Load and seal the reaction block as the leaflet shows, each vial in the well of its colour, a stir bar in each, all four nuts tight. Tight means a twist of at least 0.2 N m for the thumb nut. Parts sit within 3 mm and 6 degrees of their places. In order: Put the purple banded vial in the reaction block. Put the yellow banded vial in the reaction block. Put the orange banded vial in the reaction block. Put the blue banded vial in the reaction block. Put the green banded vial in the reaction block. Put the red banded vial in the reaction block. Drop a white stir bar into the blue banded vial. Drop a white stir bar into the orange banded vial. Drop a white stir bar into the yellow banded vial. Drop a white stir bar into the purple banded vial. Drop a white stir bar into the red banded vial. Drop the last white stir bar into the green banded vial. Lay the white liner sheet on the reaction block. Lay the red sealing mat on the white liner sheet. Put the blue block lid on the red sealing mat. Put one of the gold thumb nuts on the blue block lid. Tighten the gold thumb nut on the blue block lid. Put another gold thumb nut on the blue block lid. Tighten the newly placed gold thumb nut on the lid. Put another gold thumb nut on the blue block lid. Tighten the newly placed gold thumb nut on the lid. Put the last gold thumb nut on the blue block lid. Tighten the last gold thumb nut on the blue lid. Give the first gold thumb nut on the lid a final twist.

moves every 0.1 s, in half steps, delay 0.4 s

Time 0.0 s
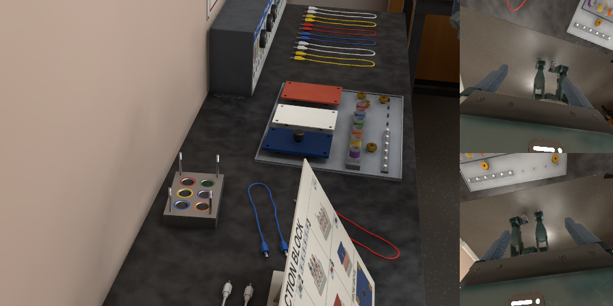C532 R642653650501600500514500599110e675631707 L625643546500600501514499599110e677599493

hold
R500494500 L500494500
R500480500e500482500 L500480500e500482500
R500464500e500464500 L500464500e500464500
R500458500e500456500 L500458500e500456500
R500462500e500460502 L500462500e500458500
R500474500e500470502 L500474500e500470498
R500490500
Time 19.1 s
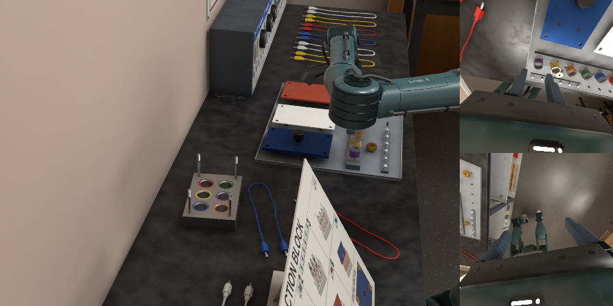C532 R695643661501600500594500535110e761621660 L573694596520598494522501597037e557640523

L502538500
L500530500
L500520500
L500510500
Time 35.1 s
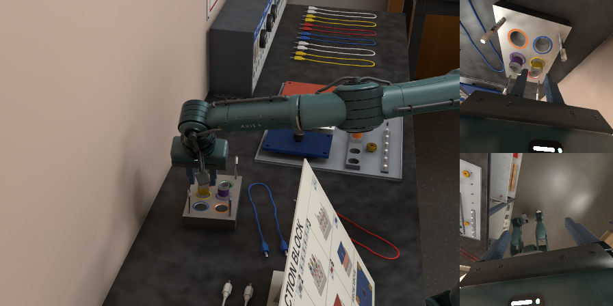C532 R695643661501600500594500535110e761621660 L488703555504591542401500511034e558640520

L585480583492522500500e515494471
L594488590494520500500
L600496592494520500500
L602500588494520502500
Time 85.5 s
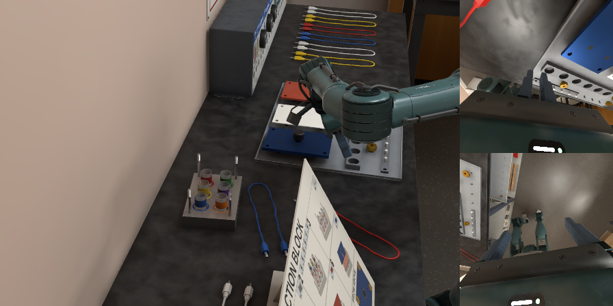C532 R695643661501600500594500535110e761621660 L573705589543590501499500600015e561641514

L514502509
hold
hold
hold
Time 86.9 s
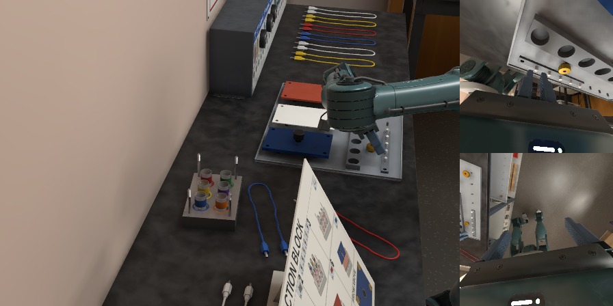C532 R695643661501600500594500535110e761621660 L593710600553585502496500600015e556643527

hold
hold
L498500500500500500492
hold
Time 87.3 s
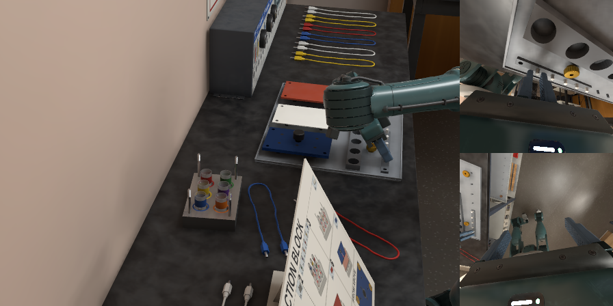C532 R695643661501600500594500535110e761621660 L598715600553585502496500600015e556644528

hold
hold
hold
L500500500500500500497
hold
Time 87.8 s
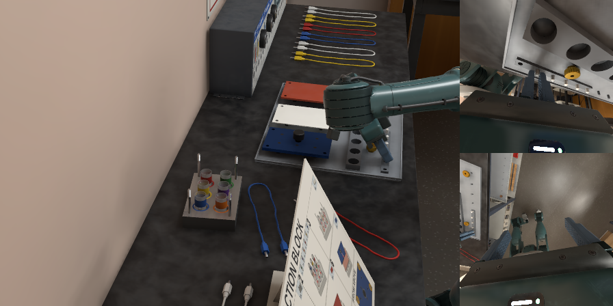C532 R695643661501600500594500535110e761621660 L598716600553585502496500600008e556644528

hold
L500490500
L498478500
L490466494500502506500
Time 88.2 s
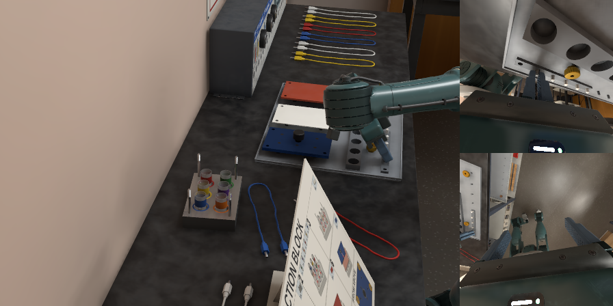C532 R695643661501600500594500535110e761621660 L598716600553585502496500600007e556644528

L475460485498506512500
L447462472499512518500
L416464457501514526500
L396466446501516528500
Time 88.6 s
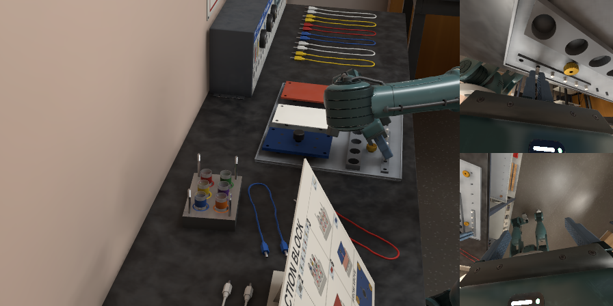C532 R695643661501600500594500535110e761621660 L597713599553585502496500600007e556643528

Re502500500 L386468438501516530500e526498441
L381474437501516528500e528504445
L379476437503514524500e528502451
L379478435503512522500e526500457
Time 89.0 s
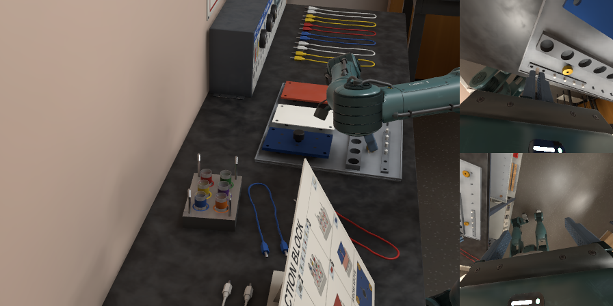C532 R695643661501600500594500535110e761621660 L583704592539592499505499600007e559641520

L377480433503512522500e525500463
L379484433501512522500e519500471
L381486433503512520500e517500477
L381492427503510520500e517498477
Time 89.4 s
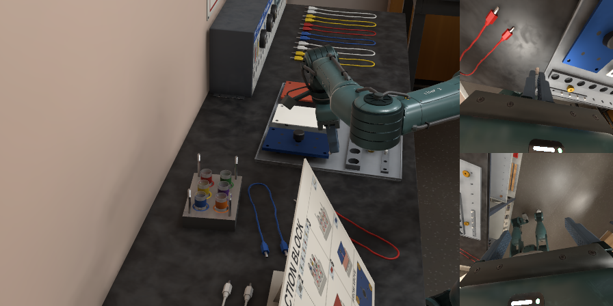C532 R695643661501600500594500535110e761621660 L558698579521598498516499599007e565641508

L385496424505510520500e513498481
L389492424505512522500e513500481
L393488428505512522500e512504492
L407488438505510520500e504504496
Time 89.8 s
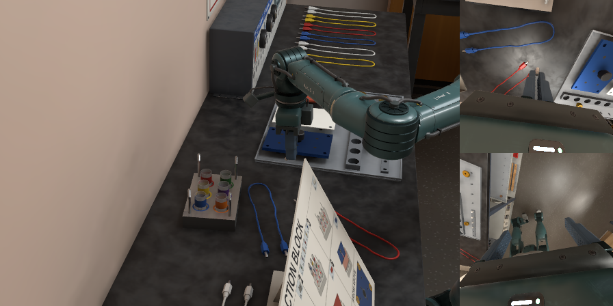C532 R695643661501600500594500535110e761621660 L533695564506600500524499597007e569641501

L424490451505510518500e502504498
L447494468503508514500
L467496481502504508500
L484498493
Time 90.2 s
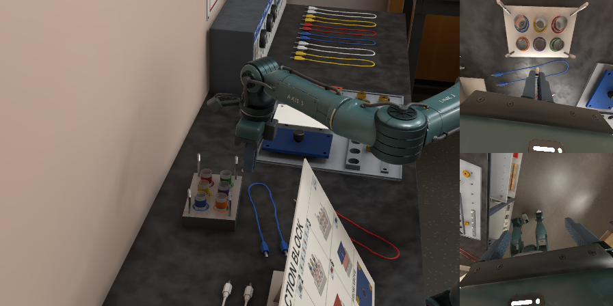C532 R695643661501600500594500535110e761621660 L510693548492600504531499595007e572641498

hold
hold
hold
L500500500
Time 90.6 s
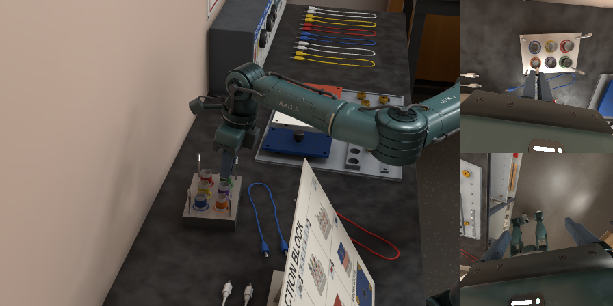C532 R695643661501600500594500535110e761621660 L500691542485599507536499593007e572642498

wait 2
L500506500
L500516500
L502530502
L502540502
L502542500
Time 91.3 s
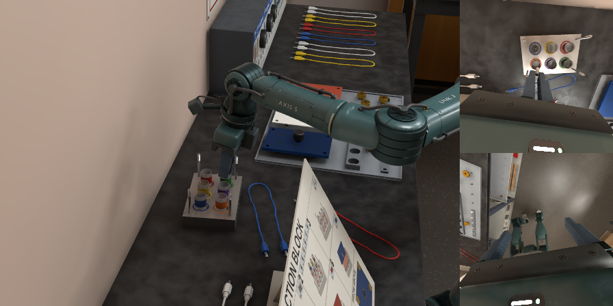C532 R695643661501600500594500535110e761621660 L499692542484599507536499593007e572642498

L500538500
L500528500
L500518500
L500510500
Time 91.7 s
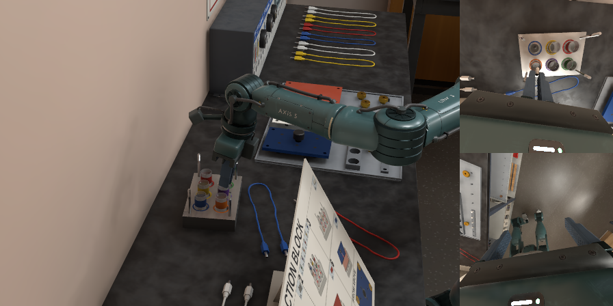C532 R695643661501600500594500535110e761621660 L500699542484599507536499593007e572642498

hold
hold
hold
L500498500500500500508
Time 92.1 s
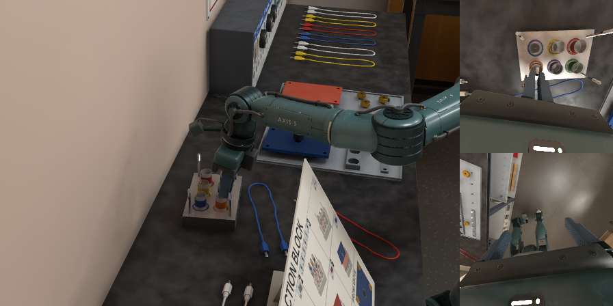C532 R695643661501600500594500535110e761621660 L500704542484599507535499593007e572642498

hold
L500500500
hold
hold
hold
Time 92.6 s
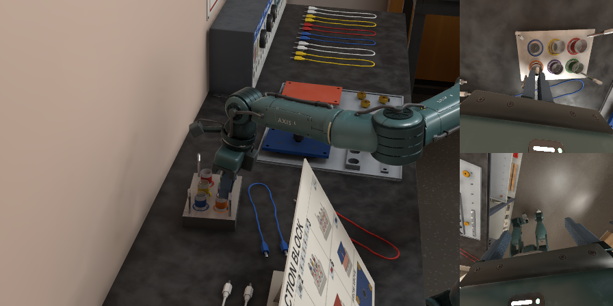C532 R695643661501600500594500535110e761621660 L500704542484599507536499593011e572642498

hold
L500490500
L502478500
L508468506
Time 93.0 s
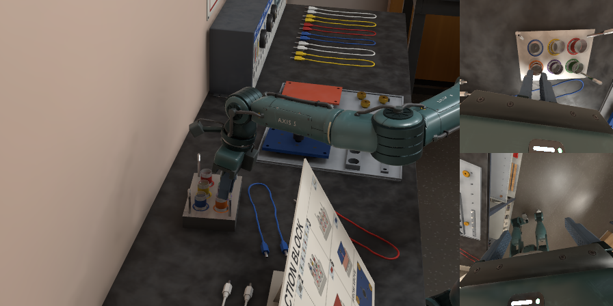C532 R695643661501600500594500535110e761621660 L500704542484599507535499593015e572642498

L519466515498500498500
L543480534498498494500
L568498553498494492500e504502498
L589508569496492488500e498504502
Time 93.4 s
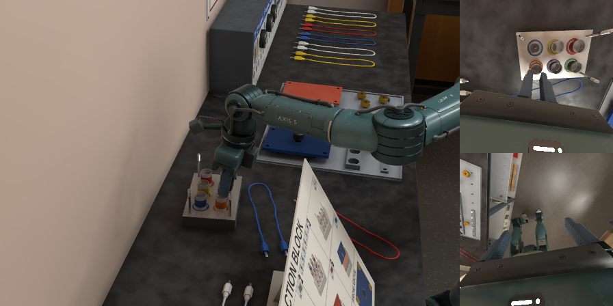C532 R695643661501600500594500535110e761621660 L500702542484599507536499593015e572642498

L603512576493490482500e488500512
L605516578493488478500e481498523
L607516582495488476500e475500533
L609516582495486474500e468500541
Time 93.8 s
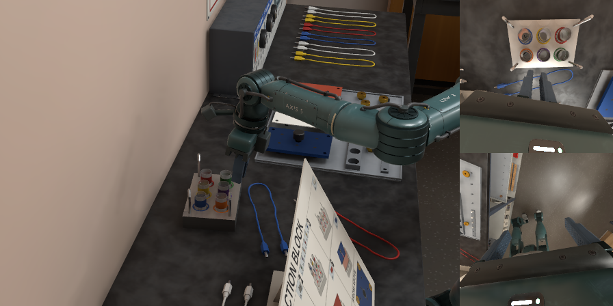C532 R695643661501600500594500535110e761621660 L509698549487599505534499594015e573641497

L609516582495486472500e466500547
L609516582495486470500
L607514584495484470500
L609514584497482470500
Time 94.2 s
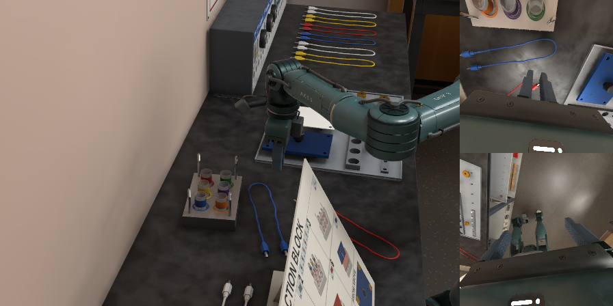C532 R695643661501600500594500535110e761621660 L531700566501600500526500597015e569641501

L609512584499482468500
L609510578499484468500
L607510572499484470500
L590508561501486474500
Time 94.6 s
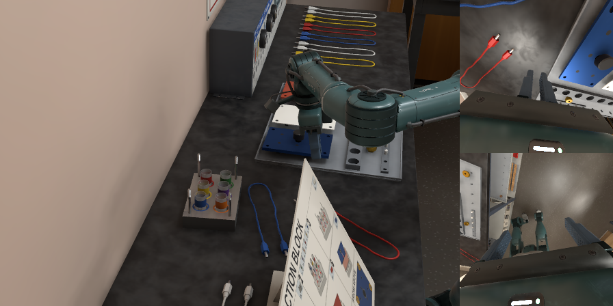C532 R695643661501600500594500535110e761621660 L554703583522598496515500599015e562641513

L572508547501490480500
L549506532501492486500
L529504521502496492500
L512502512502498496500
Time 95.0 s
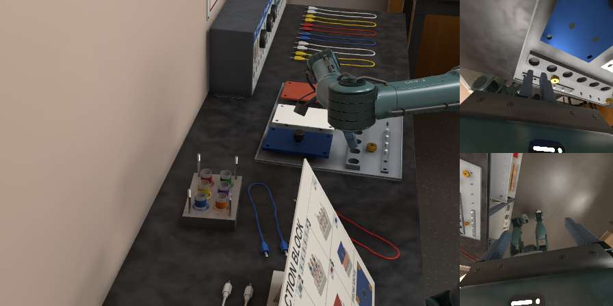C532 R695643661501600500594500535110e761621660 L578706600543590498503501600015e556642527

L502500504
hold
hold
hold
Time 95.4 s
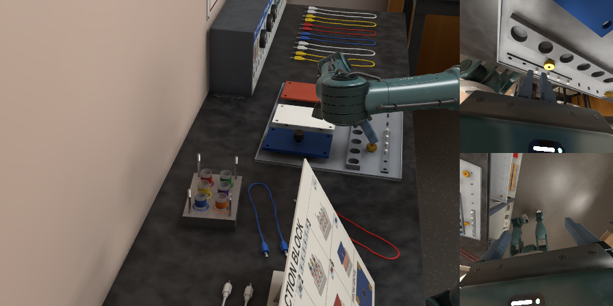C532 R695643661501600500594500535110e761621660 L590707608552585501497501600015e555644534

L506504500
L514508499
L528516501e496498508
L536520503e496496512
L532524503
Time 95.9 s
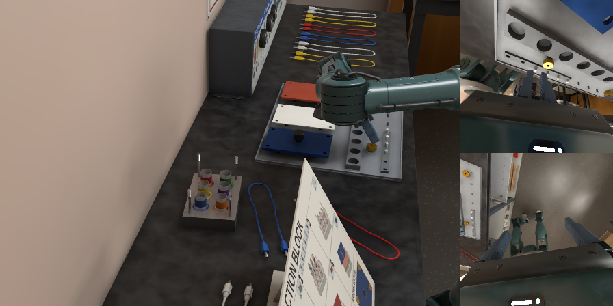C532 R695643661501600500594500535110e761621660 L590707608553585502497500600015e555644534

L524528501
L518524499
L512518500
hold
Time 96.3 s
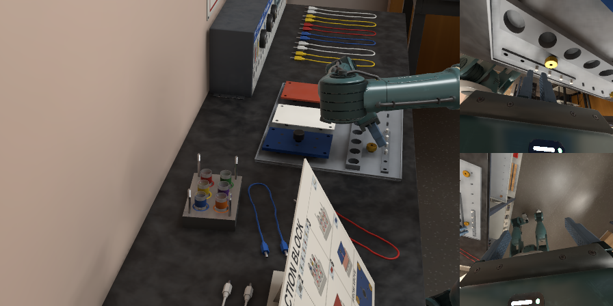C532 R695643661501600500594500535110e761621660 L595710608553585502497500600015e554644536

hold
L500500500
L500500500500500500492
hold
